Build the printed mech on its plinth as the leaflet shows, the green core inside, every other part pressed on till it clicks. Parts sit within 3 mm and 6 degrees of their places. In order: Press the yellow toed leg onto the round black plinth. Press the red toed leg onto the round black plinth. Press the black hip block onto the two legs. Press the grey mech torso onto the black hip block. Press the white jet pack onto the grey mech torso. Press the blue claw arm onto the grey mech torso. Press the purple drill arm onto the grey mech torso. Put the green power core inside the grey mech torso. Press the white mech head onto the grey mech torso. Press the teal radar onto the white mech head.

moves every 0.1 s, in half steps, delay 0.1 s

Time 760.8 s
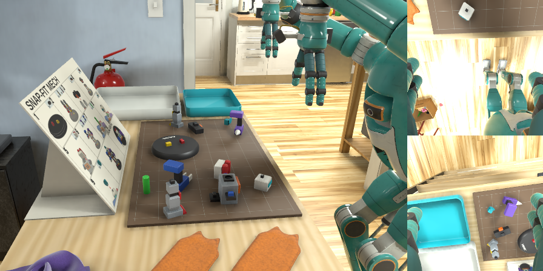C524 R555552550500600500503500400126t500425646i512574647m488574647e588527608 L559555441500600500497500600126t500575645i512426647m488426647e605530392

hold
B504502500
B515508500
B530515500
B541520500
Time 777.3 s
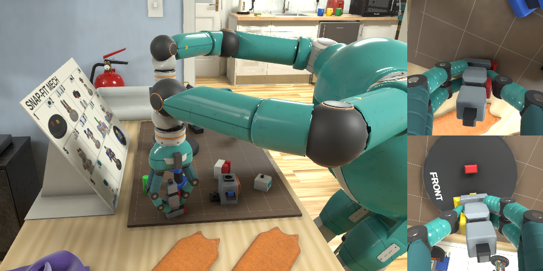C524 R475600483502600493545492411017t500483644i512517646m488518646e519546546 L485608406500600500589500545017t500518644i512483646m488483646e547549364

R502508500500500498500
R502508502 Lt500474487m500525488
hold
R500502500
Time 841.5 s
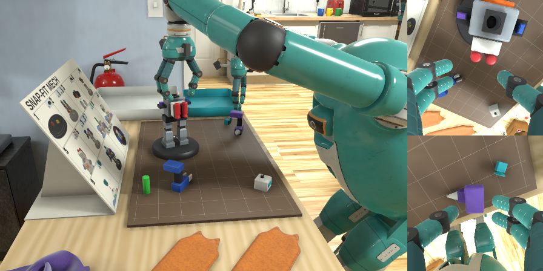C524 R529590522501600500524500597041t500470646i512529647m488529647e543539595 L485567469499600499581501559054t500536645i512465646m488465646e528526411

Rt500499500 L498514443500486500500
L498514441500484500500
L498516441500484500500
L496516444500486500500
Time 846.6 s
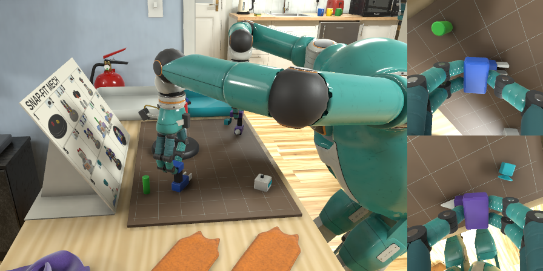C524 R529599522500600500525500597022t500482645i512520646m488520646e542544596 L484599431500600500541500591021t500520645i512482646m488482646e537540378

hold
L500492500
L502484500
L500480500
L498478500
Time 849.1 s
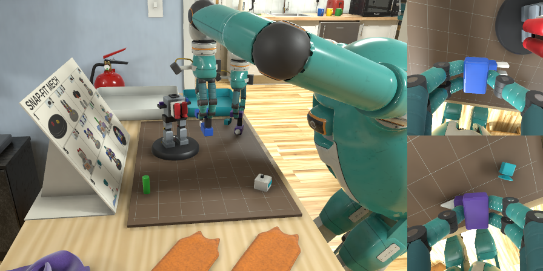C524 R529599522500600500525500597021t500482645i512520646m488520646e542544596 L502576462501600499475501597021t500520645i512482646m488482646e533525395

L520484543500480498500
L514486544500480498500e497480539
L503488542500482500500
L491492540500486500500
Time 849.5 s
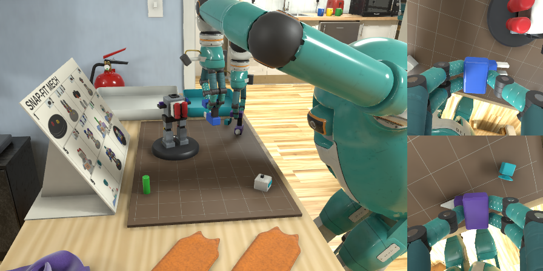C524 R529599522500600500525500597021t500482645i512520646m488520646e542544596 L507572472502600499460502592021t500520645i512482646m488482646e532521403

L483494540500492500500
L479494540
L476494539
L476496537
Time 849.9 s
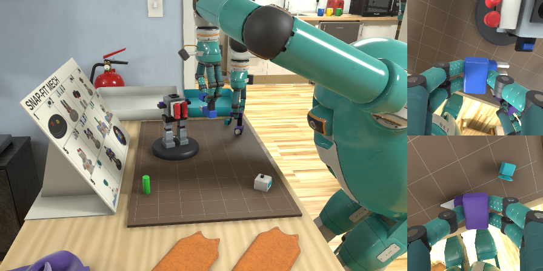C524 R529599522500600500525500597021t500482645i512520646m488520646e542544596 L504570481502600499454502589021t500520645i512482646m488482646e530520412

L477496532
L478498526
L479500522
L478502516
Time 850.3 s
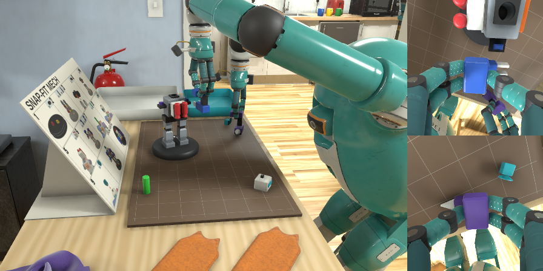C524 R529599522500600500525500597021t500482645i512520646m488520646e542544596 L499570488502600498454502589021t500520645i512482646m488482646e529521421

L478502512
L481502507
L482502503
L484502501
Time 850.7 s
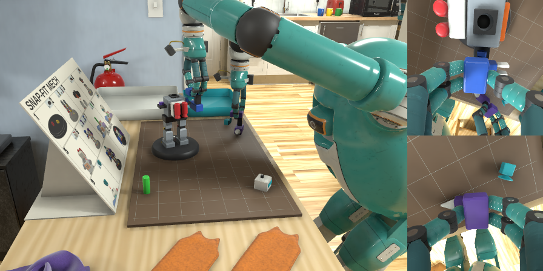C524 R529599522500600500525500597021t500482645i512520646m488520646e542544596 L494570490502600499454502589021t500520645i512482646m488482646e528522426

L492502501
hold
Rt500528486i500475489m500475490 L500500500
hold
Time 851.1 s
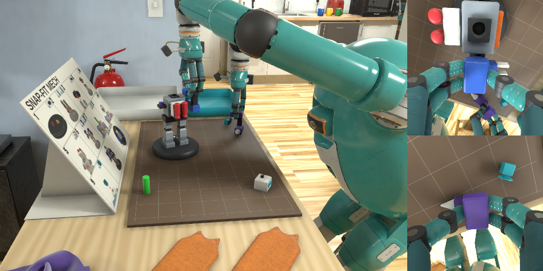C524 R529599522500600500525500597021t500482645i512520646m488520646e542544596 L492571491502600499454502589021t500520645i512482646m488482646e528523428

hold
L500502500500498502500
L498506500
L498506500
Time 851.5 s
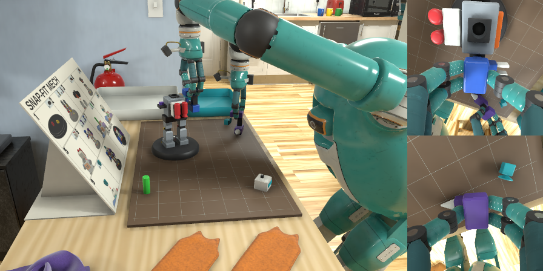C524 R529599522500600500525500597021t500482645i512520646m488520646e542544596 L492571491501600499454502589021t500520645i512482646m488482646e528523427

L498506500
L498504500
L500506500
L500504500
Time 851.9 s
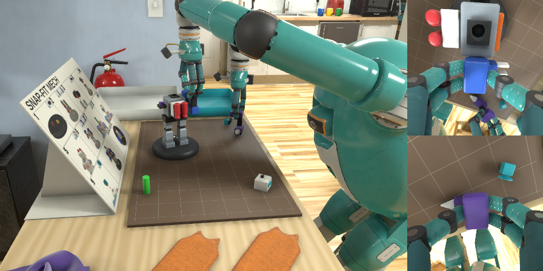C524 R529599522500600500525500597021t500482645i512520646m488520646e542544596 L491572491501600499454501589021t500520645i512482646m488482646e528524427

hold
L498502500
L500504500
L500504500
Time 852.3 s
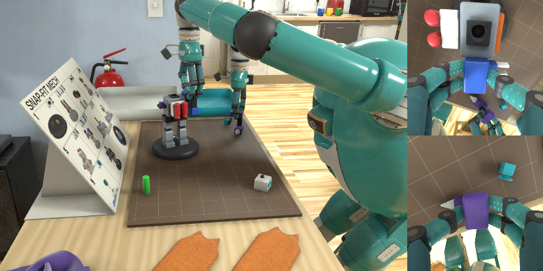C524 R529599522500600500525500597021t500482645i512520646m488520646e542544596 L491573491501600499454501589021t500520645i512482646m488482646e528524427

hold
L500504500
hold
hold
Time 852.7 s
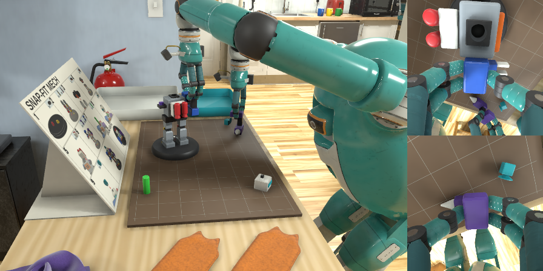C524 R530599522500600500525500597021t500482645i512520646m488520646e542544596 L492573491501600499454501589021t500520644i512482646m488482646e528524427

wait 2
L498502500t500471486i500524489m500525489
L498504500
hold
L500504498
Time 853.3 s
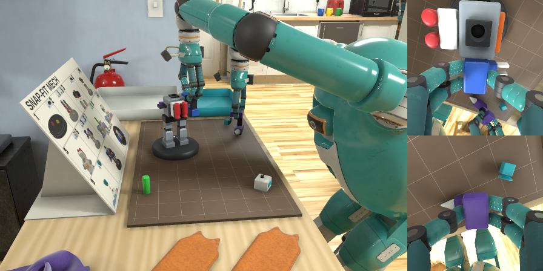C524 R530599522500600500525500597021t500482645i512520646m488520646e542544596 L491574491501600499454501589021t500520645i512482646m488482646e528524427

L500504500
L500504500
L500504500
L500504500
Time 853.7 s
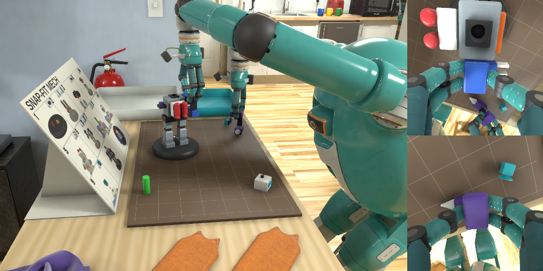C524 R529599522500600500525500597021t500482645i512520646m488520646e542544596 L491575491501600499453501589021t500520645i512482646m488482646e527525427

hold
L498504500
hold
L498506500
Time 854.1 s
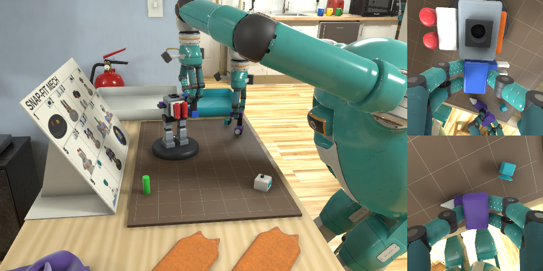C524 R530599522500600500525500597021t500482645i512520646m488520646e542544596 L492575491501600499454501589021t500520645i512482646m488482646e527525427

hold
L498506500
hold
hold
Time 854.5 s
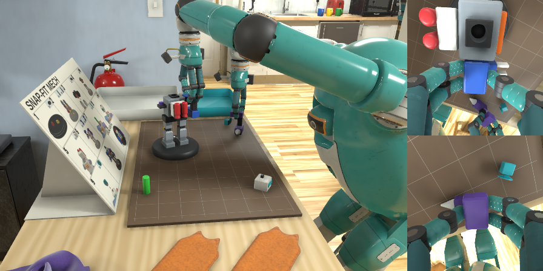C524 R530599522500600500525500597021t500482645i512520646m488520646e542544596 L492575491501600499454501589021t500520644i512482646m488482646e527525427

L498504498
L498502498
L498498500
L498496500
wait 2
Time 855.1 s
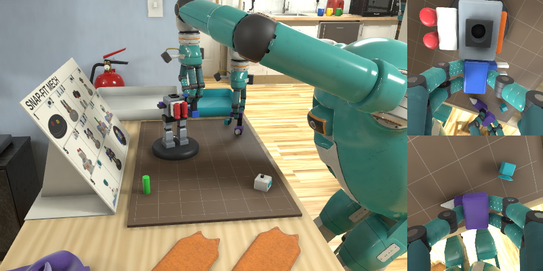C524 R530599522500600500525500597021t500482645i512520646m488520646e542544596 L492575491501600499454502589021t500520645i512482646m488482646e527525427

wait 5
Lt500485494i500513495m500513495
Lt500499500i500501500m500501500
Ri500474489m500475489 L500500500t500501500i500499500m500499500
Lt500502500i500498500m500498500
Lt500503500i500497500m500497500
Lt500508500i500491500m500491500
Lt500509500i500491500m500491500
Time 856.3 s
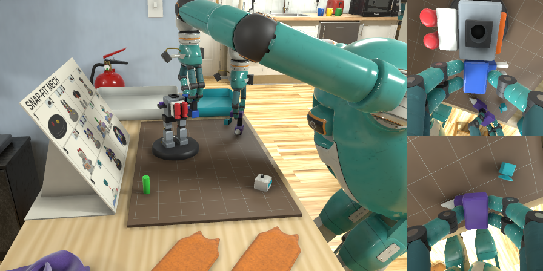C524 R529599522500600500525500597021t500482645i512520646m488520646e542544596 L491575491501600499453501589029t500524645i512478647m488478647e527525427

Lt500505500
Lt500502500
Li500499500
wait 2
R500492500 L500490500
